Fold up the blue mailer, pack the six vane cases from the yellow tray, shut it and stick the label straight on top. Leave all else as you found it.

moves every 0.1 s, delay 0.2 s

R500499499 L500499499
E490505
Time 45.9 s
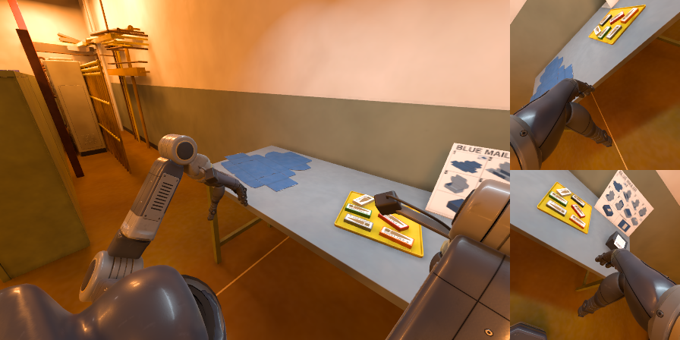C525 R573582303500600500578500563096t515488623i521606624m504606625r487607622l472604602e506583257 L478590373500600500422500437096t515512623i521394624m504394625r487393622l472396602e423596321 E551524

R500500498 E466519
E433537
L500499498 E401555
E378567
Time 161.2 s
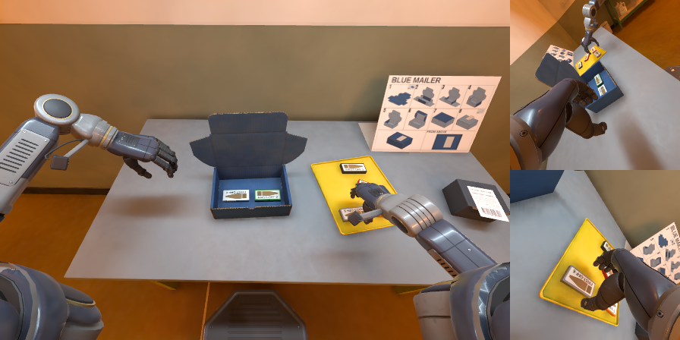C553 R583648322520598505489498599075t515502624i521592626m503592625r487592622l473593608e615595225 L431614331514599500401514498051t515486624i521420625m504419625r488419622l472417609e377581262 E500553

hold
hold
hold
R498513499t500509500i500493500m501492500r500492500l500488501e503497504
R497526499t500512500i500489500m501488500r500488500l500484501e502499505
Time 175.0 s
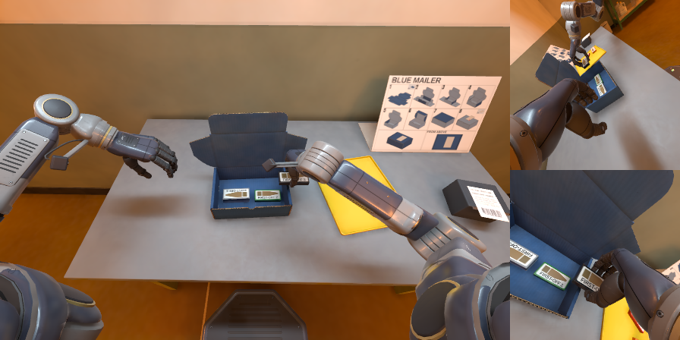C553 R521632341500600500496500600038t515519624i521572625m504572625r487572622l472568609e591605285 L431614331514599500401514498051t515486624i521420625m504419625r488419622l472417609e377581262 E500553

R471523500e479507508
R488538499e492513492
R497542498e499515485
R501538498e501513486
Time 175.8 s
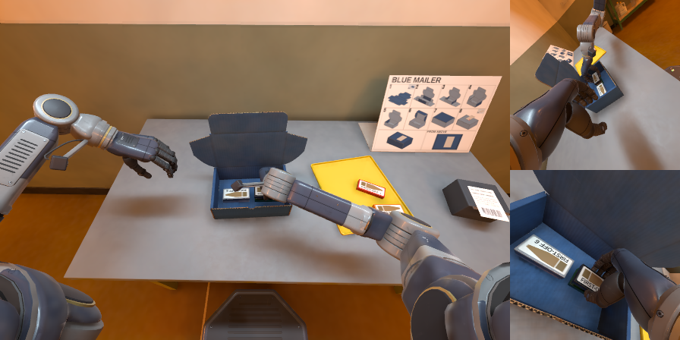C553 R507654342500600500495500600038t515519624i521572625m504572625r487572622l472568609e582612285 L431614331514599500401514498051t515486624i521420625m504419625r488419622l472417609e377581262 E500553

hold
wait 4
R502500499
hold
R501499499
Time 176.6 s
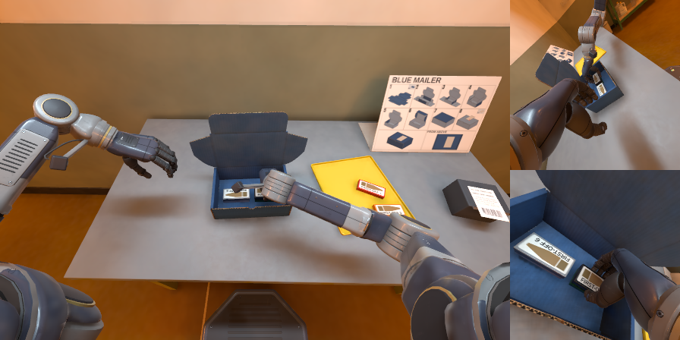C553 R508655342500600500495500600038t515519624i521572625m504572625r487572622l472568609e582612285 L431614331514599500401514498051t515486624i521420625m504419625r488419622l472417609e377581262 E500553

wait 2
Rt500512498i500494499m500495499r500498500
Rt500499500i500499500m500499500r500499500
Rt500499500i500502500m500502500r500502500l500502500
Rt500498500i500503500m500503500r500503500l500503500
Rt500498500i500504500m500504500r500505500l500505500
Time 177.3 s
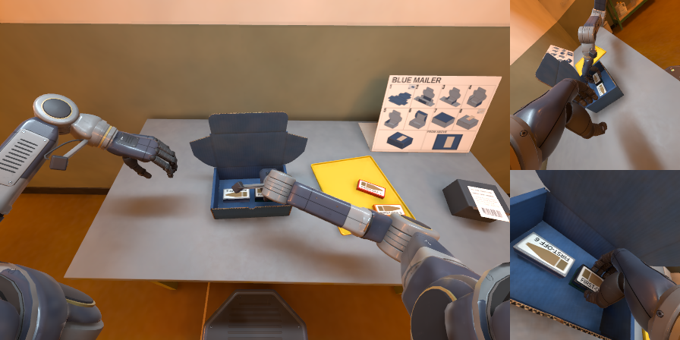C553 R508655342500600500495500600041t515517624i521573626m504573626r487572622l472568609e582612285 L431614331514599500401514498051t515486624i521420625m504419625r488419622l472417609e377581262 E500553

Rt500493500i500508500m500508500r500509500l500512500
Rt500486500i500515500m500515500r500514500l499522499
Ri500514500m500514500r500514499l500519498
hold
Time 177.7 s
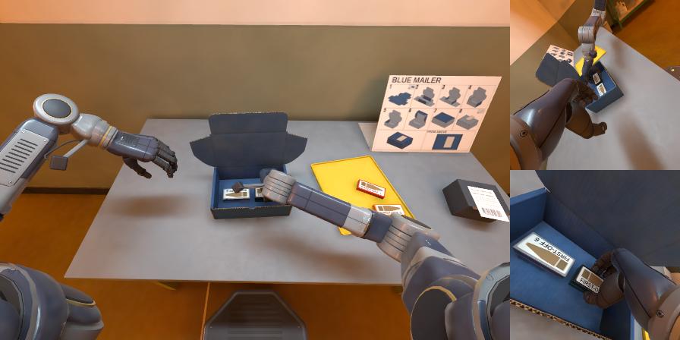C553 R508655342500600500495500600052t515512624i521580626m504580626r487580622l472577610e582612285 L431614331514599500401514498051t515486624i521420625m504419625r488419622l472417609e377581262 E500553

hold
hold
hold
R501498499
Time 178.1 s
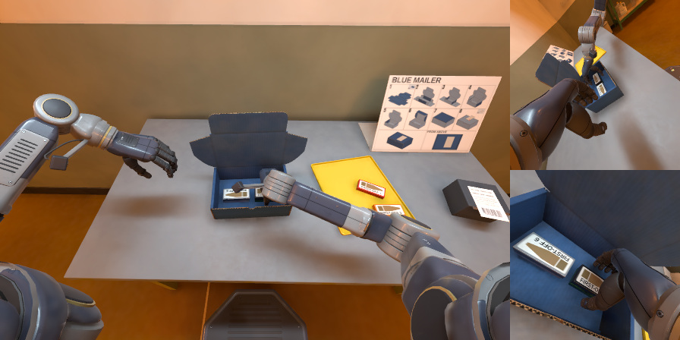C553 R508655342500600500495500600075t515502624i521591626m504591626r487592621l473590609e582612285 L431614331514599500401514498051t515486624i521420625m504419625r488419622l472417609e377581262 E500553

R501496499t500501500
R501483499
R500462499e500487514
R505450499e503482517
R514451499500501500500e508483512
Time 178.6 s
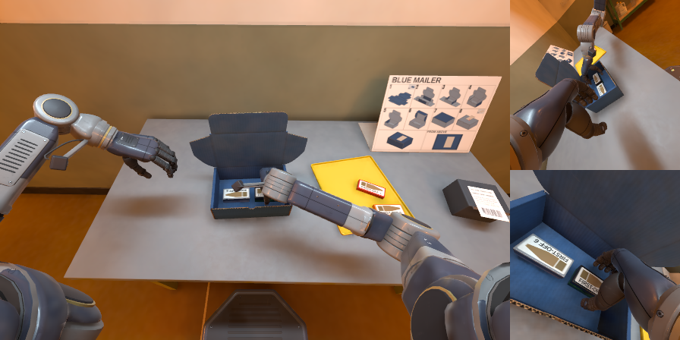C553 R508649342500600500495500600074t515502624i521592626m504591626r487592621l473589609e582610288 L431614331514599500401514498051t515486624i521420625m504419625r488419622l472417609e377581262 E500553

R529464499500504500500e517490499
R545483498500506500500e527498482
R555495497500506500500e532503469
R557499497500506500500e531503465
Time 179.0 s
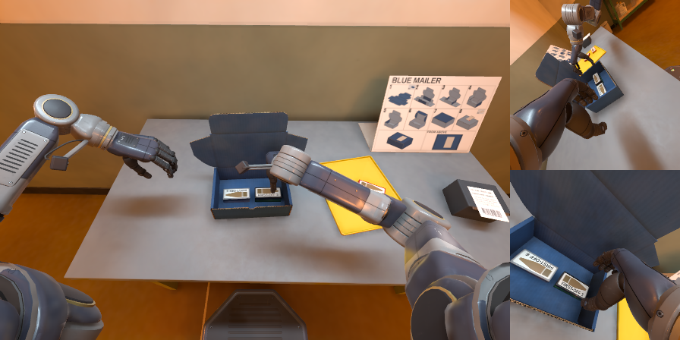C553 R517632342500600501499499600074t515502624i521592626m504591626r487592621l473589609e590605287 L432614331514599500401514498051t515486624i521420625m504419625r488419622l472417609e378581262 E500553

R557499499499507500500e527501465
R556500501499508500500e523500466
R556499502500509500500e519499468
R555499503500510500500e516498471
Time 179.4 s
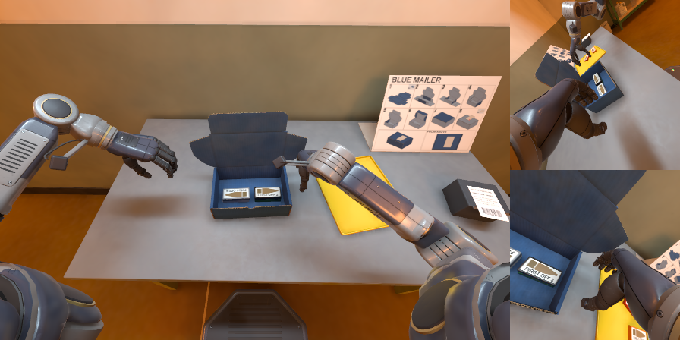C553 R541631341500600500509500600074t515502624i521592626m504591626r487592621l473589609e602606271 L431614331514599500401514498051t515486624i521420625m504419625r488419622l472417609e377581262 E500553

R556499505500510499500e513497474
R556500506500510499500e510497478
R555502506500511500500e509497480
R555505506500511500500e507498482
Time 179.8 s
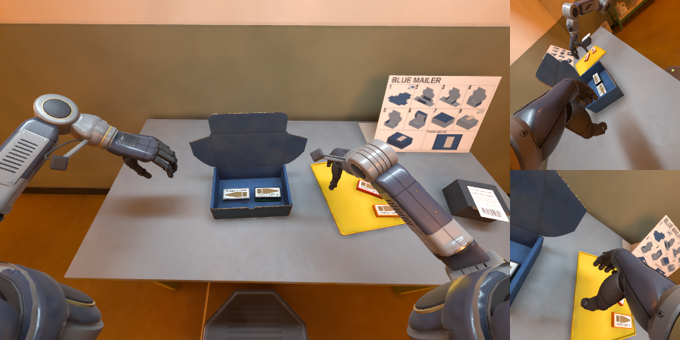C553 R566631343500600500524500597074t515502624i521592626m504591626r487592621l473589609e608605259 L431614331514599500401514498051t515486624i521420625m504419625r488419622l472417609e377581262 E500553

R553512505500509499500e504500483
R550520505500508499500e501503484
R547527505501507500500e498505486
R543533505501505500500e497506488
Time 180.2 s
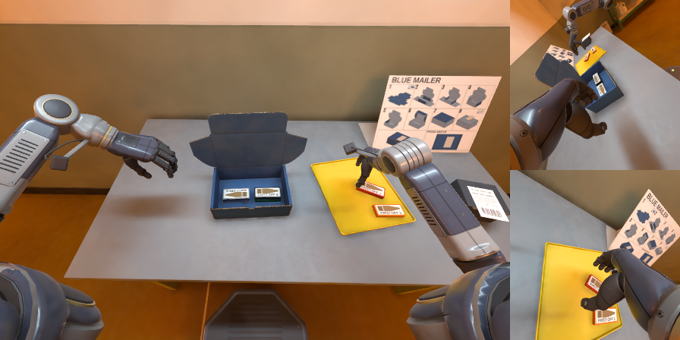C553 R589635346500600499538501593074t515502624i521592626m504591626r487592621l473589609e609605251 L431614331514599500401514498051t515486624i521420625m504419625r488419622l472417609e377581262 E500553

R532528502500503500500
R514514500
R502502500501501499500
hold
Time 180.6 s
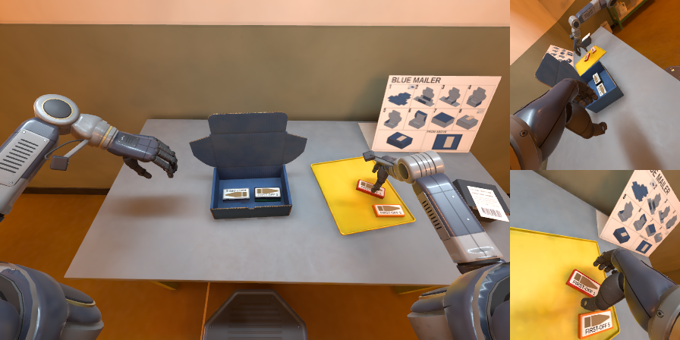C553 R606647348500600499544501590074t515502624i521592626m504591626r487592621l473589609e608607247 L431614331514599500401514498051t515486624i521420625m504419625r488419622l472417609e377581262 E500553

R499499499
R499507499t500509500i500493499m500492499r500491500l500493500
R498520500t500513500i500489499m500488499r500487500l500489500
R498527501t500513500i500489500m500488500r500487500
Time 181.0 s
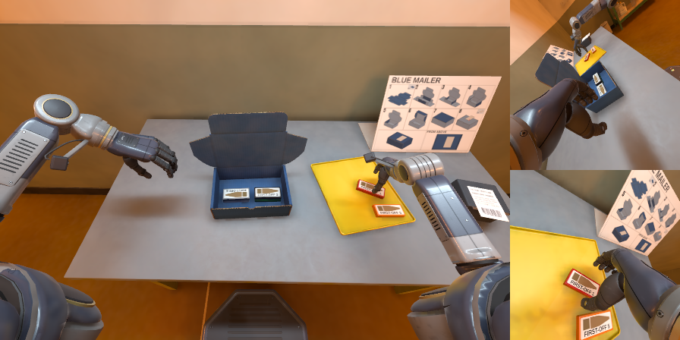C553 R606648348500600500544500590074t515503624i521591626m504591626r487592621l473589609e608608247 L431614331514599500401514498051t515486624i521420625m504419625r488419622l472417609e377581262 E500553

R499525500t500511500i500487500m500488500r500488500l500490499
R499516499t500510500i500488500m500488500r500489500l500495500
R500507499t500509500i500490500m500495500r500495500l500495500
Rt500499500i500501500m501500500r501500500l500497500
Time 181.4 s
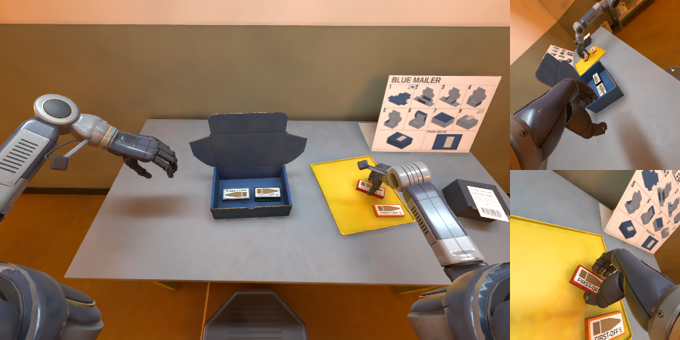C553 R605658349500600500544500590043t515518624i521576625m504576625r487575621l473575609e604612247 L431614331514599500401514498051t515486624i521420625m504419625r488419622l472417609e377581262 E500553

Rt501509498i500498499m501500499r500499500
Rt501517496i500493498m500496498
Rt502523495i499489498m500494499
Rt501521495m500494499r500497499
